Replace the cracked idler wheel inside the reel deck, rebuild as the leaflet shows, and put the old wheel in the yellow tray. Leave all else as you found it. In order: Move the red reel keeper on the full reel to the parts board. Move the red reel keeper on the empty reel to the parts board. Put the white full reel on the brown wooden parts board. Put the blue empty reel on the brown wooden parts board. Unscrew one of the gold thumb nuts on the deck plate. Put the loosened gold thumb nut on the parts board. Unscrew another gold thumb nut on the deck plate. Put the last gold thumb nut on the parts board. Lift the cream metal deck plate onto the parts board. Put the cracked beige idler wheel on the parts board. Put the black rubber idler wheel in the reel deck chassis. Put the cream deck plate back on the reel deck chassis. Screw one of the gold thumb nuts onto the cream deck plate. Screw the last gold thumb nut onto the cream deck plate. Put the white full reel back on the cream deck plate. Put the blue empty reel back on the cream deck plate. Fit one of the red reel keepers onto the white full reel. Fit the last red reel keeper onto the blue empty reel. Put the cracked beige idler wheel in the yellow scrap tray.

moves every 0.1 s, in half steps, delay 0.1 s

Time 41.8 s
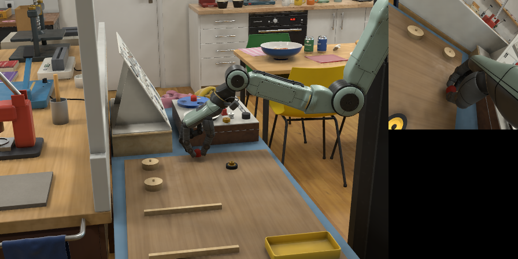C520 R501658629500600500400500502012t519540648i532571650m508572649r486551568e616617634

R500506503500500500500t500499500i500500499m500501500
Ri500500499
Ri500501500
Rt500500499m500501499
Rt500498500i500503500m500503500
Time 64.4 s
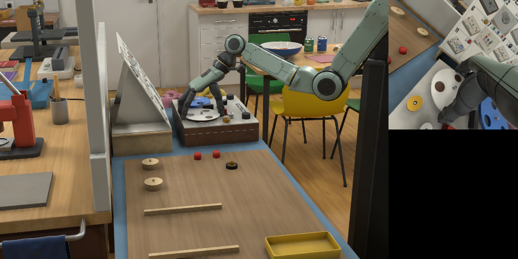C520 R506643682500600500402500480115t519492649i528629647m504628648r484622646e608610656

hold
Rt501533504i499480506m501485502r500497501
R504508499t500512503i499492503m501494501r500499500
R504506499t500499500i500499500m500500499r500501500
Ri500500499m500501499
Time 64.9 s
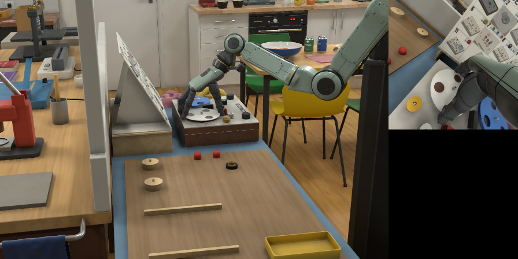C520 R506643681501600500402501480115t519490648i528630647m504628649r483622646e608610656

Ri500502499r500501500
Rt500501500i500501499m500500499r500501500
R504504499t500499500i500506497m500502498r500503500
Rt500493497i500509494m501506496r500509496
Rt501485493i500511491m502510493r500511494
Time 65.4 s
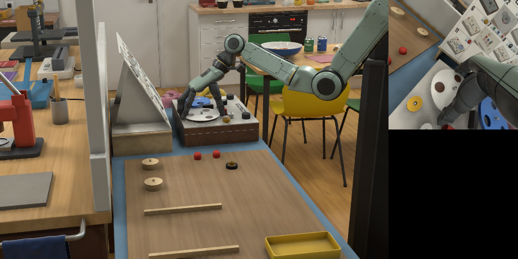C520 R506643681501600500402501480115t519488648i528633646m504632646r483626646e608611656

R503500500t501485492i499514486m502512491r501510493
Rt499488493i499509490m501510493r500510493
Ri500503497m500504497r500508495
R501500502i500498503r500505497
Rt501499499i500496504m500498502
